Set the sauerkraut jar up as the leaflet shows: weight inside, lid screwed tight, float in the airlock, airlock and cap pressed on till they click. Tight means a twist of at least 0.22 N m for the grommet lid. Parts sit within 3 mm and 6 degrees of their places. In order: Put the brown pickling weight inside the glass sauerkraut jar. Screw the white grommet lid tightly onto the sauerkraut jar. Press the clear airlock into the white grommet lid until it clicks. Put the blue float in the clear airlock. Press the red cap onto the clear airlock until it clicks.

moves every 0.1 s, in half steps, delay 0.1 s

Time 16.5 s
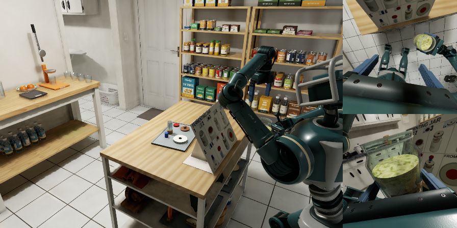C525 R631673548410514459458501591104e742626547 L609604520500600500585500552110e559584474

B484533468
B484534467
B483535466
B483536465
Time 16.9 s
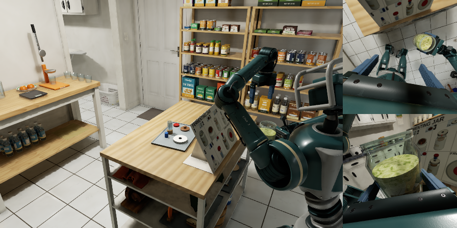C525 R632673537407514467467501594104e742626526 L607604511500600500590500544110e554584470

B482537464
B482538463
B482539462
B482539461
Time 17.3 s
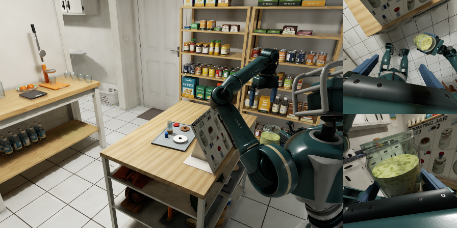C525 R632673524404514477477501597104e741626501 L605604501499600500594500534110e547584466

B481540461
B480541460
B480542460
B480542459
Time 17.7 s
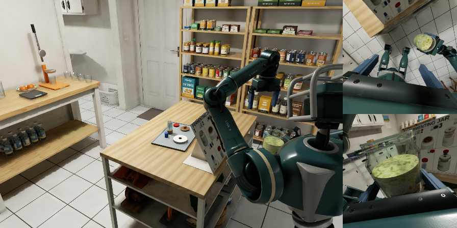C525 R631673511402514488488501599104e736626475 L601604491499600500597500523110e540584463

B480542459
B480543458
B480544458
B480544457
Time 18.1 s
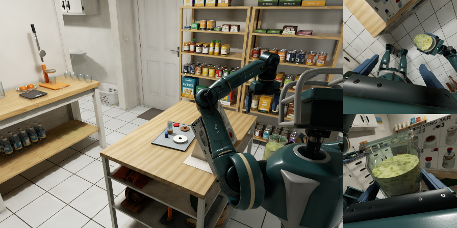C525 R628673497401513500500501600104e728626449 L596604481499600500599500511110e532584461

B480544457
B480543457
B479544457
B479544457
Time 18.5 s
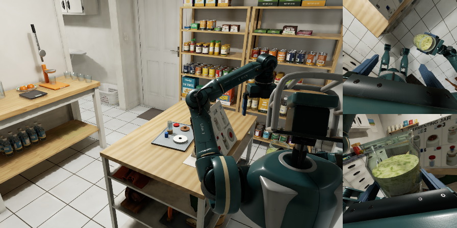C525 R624673484402514513513501599104e717626424 L590604472500600500600500499110e523584460

B479544457
B480544457
B480544458
B480543458
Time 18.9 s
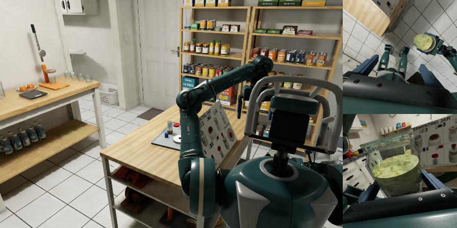C525 R617673471404513525525501597104e702626400 L582604463500600500599501486110e515584459

B480542459
B480542459
B480542459
B480542459
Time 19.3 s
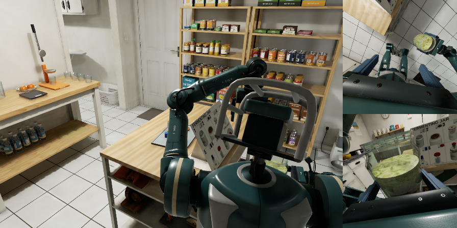C525 R609673459408513536537501593104e685626378 L574604456500600500597501475110e506584460

B481541460
B481540462
R500494500 B482539462
B482538463
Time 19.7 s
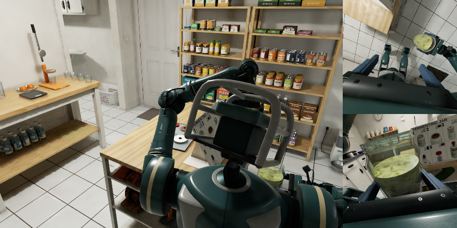C525 R601673449412514546547501588104e667626360 L565604450500600500593500464110e498584461

B483537463
B483536464
B483535465
B483534467
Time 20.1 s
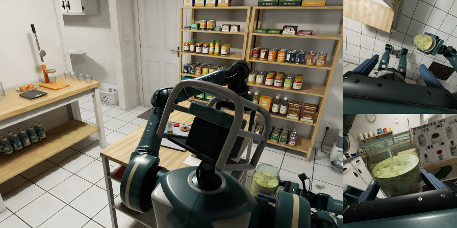C525 R592673441418514555556501583104e649626345 L556604445500600500589500454110e492584464

B484533468
B485532469
B485531470
B485530471
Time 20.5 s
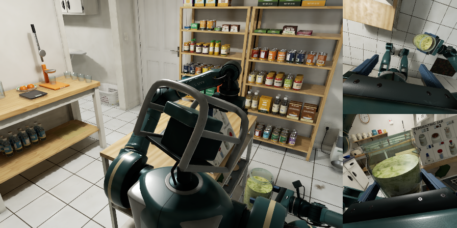C525 R583673434423514563563501577104e631626334 L548604442500600500584500446110e486584466

B486528472
B487527474
B488525475
B489524477
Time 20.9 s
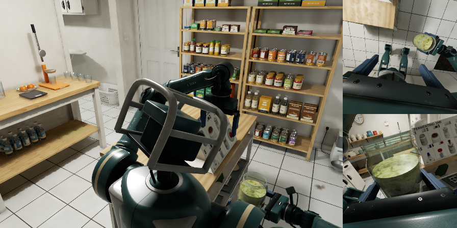C525 R575673429429514569569501572104e616626326 L541604440500600500580500439110e481584469

B489522478
B490521480
B490519481
B491518482
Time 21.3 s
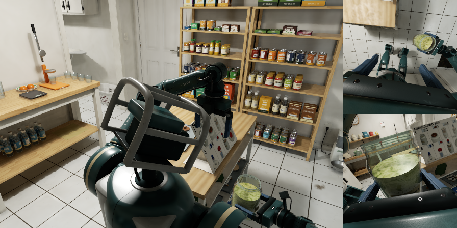C525 R569673426433514573574501568104e603626320 L535604438500600500576500435110e477584471

B492516484
B493514486
B494513487
B494511489
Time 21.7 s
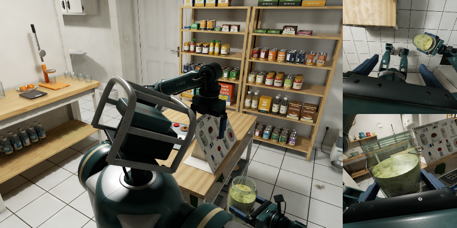C525 R564673423436514576577501564104e594626317 L531604438500600500573500431110e475584473

B495510491
B496508493
B497506494
B498504495
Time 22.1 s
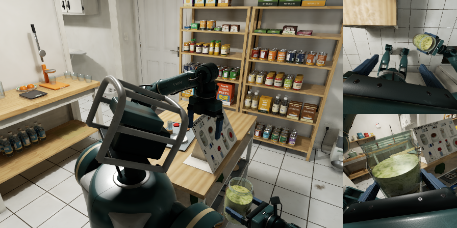C525 R561673422438514578578501562104e589626315 L529604437500600500571500429110e473584474

hold
hold
B499501499
B498503498
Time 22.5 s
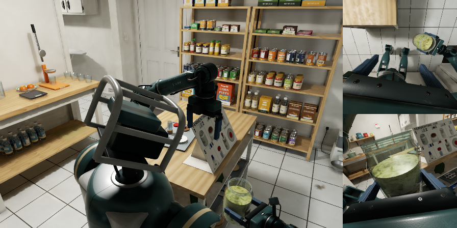C525 R561673422439514578579501562104e588626315 L529604437500600500570500429110e473584474

B497504497
B497505496
B496507495
B495508494
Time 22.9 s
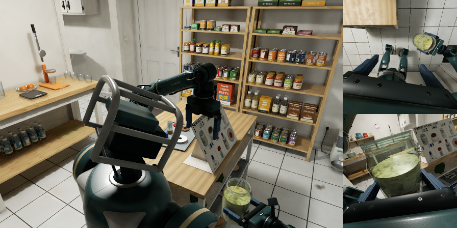C525 R560673421440514579579501561104e585626314 L527604437500600500570500428110e472584474

B494510493
B493511491
B492513490
B491514489
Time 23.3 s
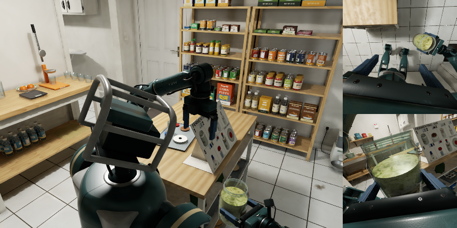C525 R556673420441514580581501559104e579626312 L524604437500600500568500427110e469584475

B491515488
B490516487
B489518487
B488520486
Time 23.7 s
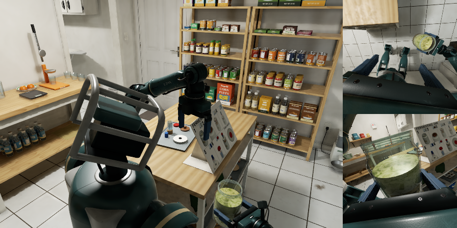C525 R550673419444514582583501556104e569626310 L519604436500600500565500424110e465584477

B487521484
B486522483
B485523482
B485525481
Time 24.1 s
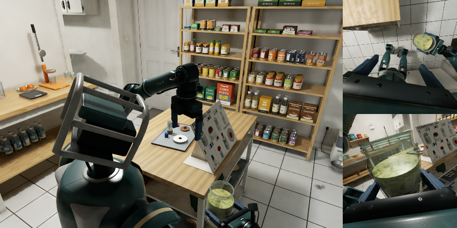C525 R542673418448513584585501552104e555626308 L511604436500600500562500421110e460584480

B484526480
B484527479
B483528478
B482529478
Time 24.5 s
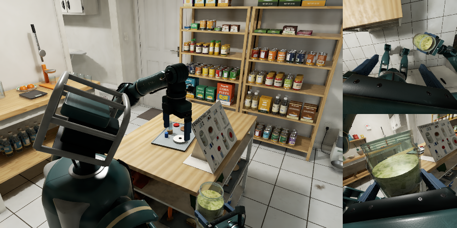C525 R532673416453514587588501547104e538626306 L502604437500600500557500418110e454584483

B481530477
B481532476
B480533475
B480534474
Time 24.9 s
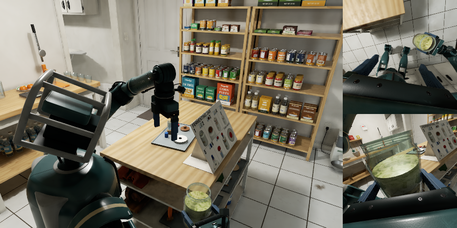C525 R520673415459513590591501541104e518626305 L492604438500600501551500414110e446584488

B479534474
B479535473
B478536473
B478538472
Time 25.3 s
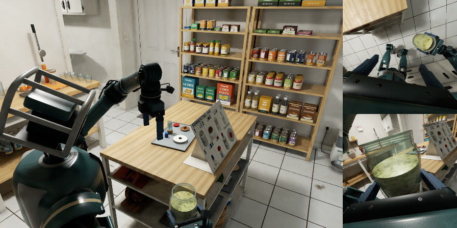C525 R507673415466514593594501534104e496626305 L481604440500600500545500411110e439584493

B477538471
B476539470
B476539470
B476540470
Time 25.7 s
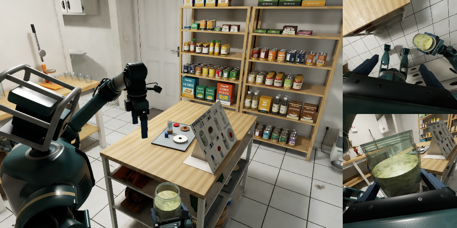C525 R492673417474514596597501526104e472626308 L468604444500600500537500407110e431584500

B476541469
B476541469
B475542468
B474542468
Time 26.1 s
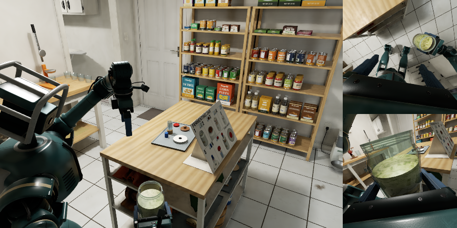C525 R477673420483514598599501517104e447626313 L455604449500600500529500404110e423584508

B474543467
B475543467
B474544467
B474544467
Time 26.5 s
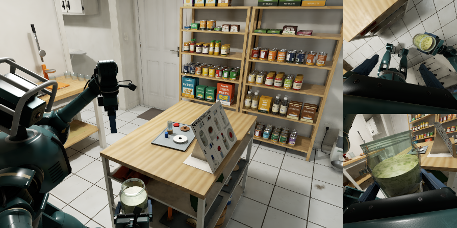C525 R461673424492514599600501508104e421626321 L442604455500600501519500402110e416584517

B474543467
B474544466
B474544467
B473544467
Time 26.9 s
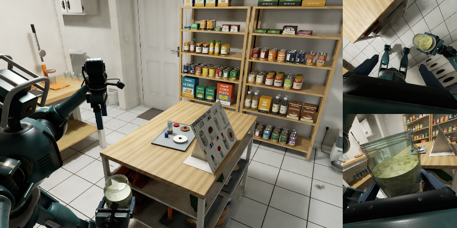C525 R445673430502513599600501498104e395626331 L430604462500600501510501400110e409584527

B473544467
B474544466
B474544466
B474544466
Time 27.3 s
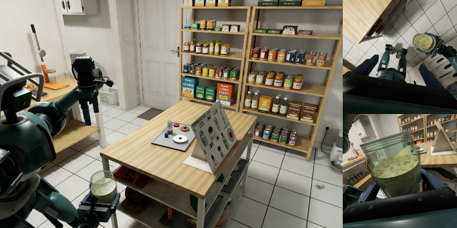C525 R430673437512514598599501488104e371626344 L417604471500600500500500400110e404584537

B474544467
B474544467
B474543467
B474543468
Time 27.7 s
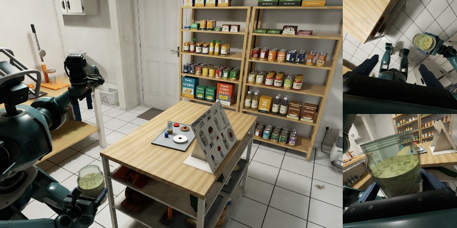C525 R416673446521514597598501479104e348626359 L407604481500600500490500400110e399584548

B475542468
B475542468
B475541468
B475541469
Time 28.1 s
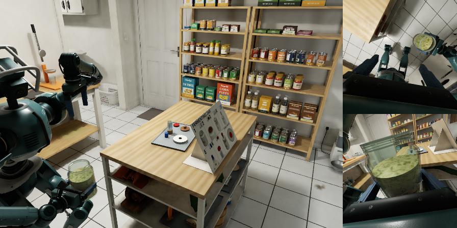C525 R403673456530514594595501470104e327626375 L397604492500600500481500402110e396584559

B476541469
B476540470
B477539470
B477538471
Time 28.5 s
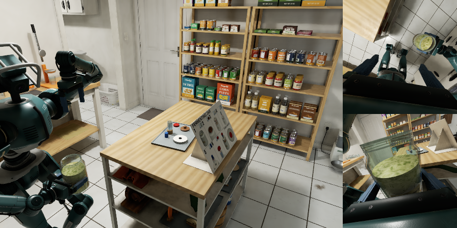C525 R391673467538514591592501461104e309626393 L389604503500600500472500404110e394584570

B477538472
B478537472
B478536473
B479535473
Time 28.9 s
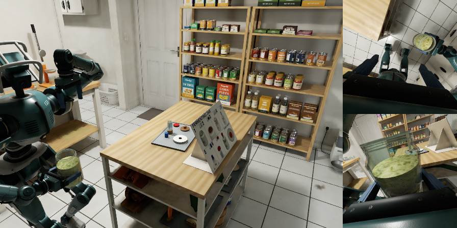C525 R382673477546514588589500454104e294626410 L382604513500600500465500406110e393584580

B479534474
B480533474
B481532475
B481531476
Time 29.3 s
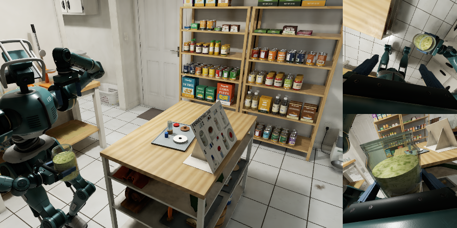C525 R373673488552514584585501447104e281626427 L377604523500600500458500409110e392584589

B482530478
B482529478
B483527479
B484526480
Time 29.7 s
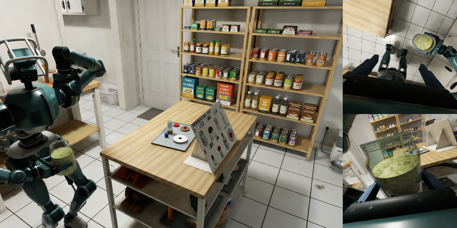C525 R367673497558514581581501442104e271626442 L373604533500600500452500412110e392584597

B485525481
B485525481
B486523482
B487521484
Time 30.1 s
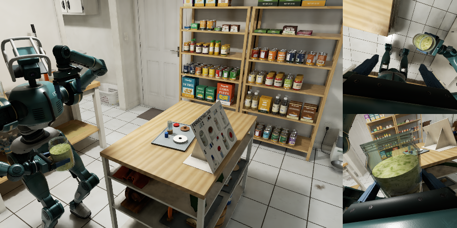C525 R362673505562514577578501437104e263626456 L370604541500600500447500415110e393584603

B487520485
B488519486
B489518487
B490516487
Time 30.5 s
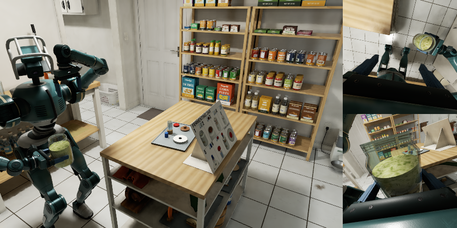C525 R359673512565514575575501434104e258626467 L368604547500600500443500418110e394584609

B491514488
B492513490
B493512491
B493511492
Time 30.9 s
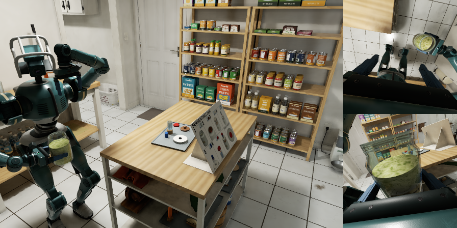C525 R356673517568514573573501432104e255626474 L366604552500600500441500419110e394584612

B494509493
B495507495
B497506496
B497504496
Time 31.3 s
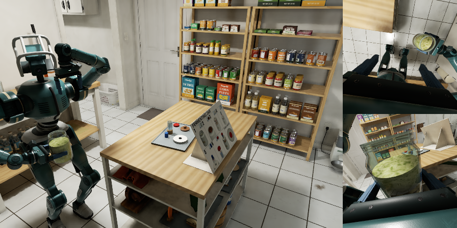C525 R355673520569514571572501430104e253626479 L366604555500600500439500421110e395584614

B498503497
hold
hold
R500496500
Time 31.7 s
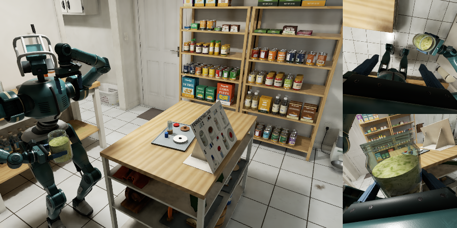C525 R355673521569514571571501430104e252626480 L366604555500600500439500421110e395584615

B500501499
B499503497
B498507495
B498511493
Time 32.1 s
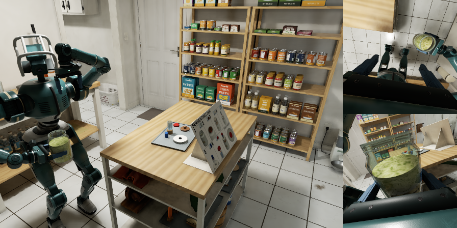C525 R354673521570514570571501430104e252626481 L366604555500600500438500421110e395584615

B497514490
B497517487
B496520485
B496523483
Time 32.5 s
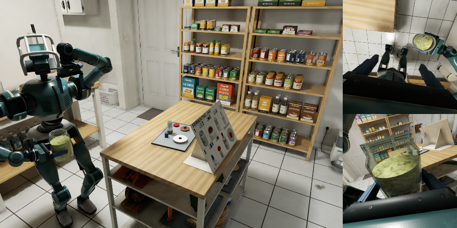C525 R354673525572513568569501427104e250626489 L367604559500600500436500423110e399584618

B495526481
B495528478
B494531477
B494533475
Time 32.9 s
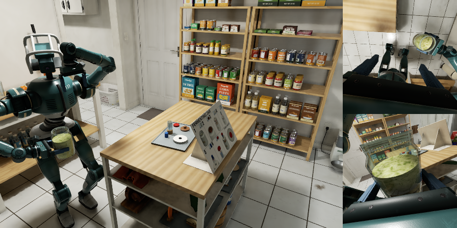C525 R355673532576514564564501424104e249626503 L369604565500600500432500427110e405584622

B493535474
B493537472
B493538471
B493539471
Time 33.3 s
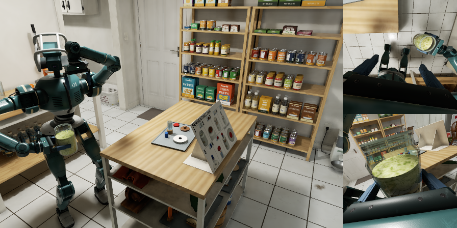C525 R356673540580514559559501419104e248626516 L372604572500600500427500432110e410584626

B493540470
B493541470
B493542469
B492542469
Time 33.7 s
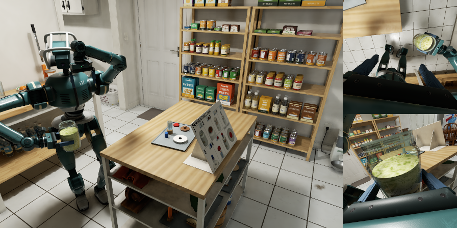C525 R358673551585514551551501414104e248626540 L377604581500600500421500439110e422584632

B492541469
B493540470
B493539470
B493539471
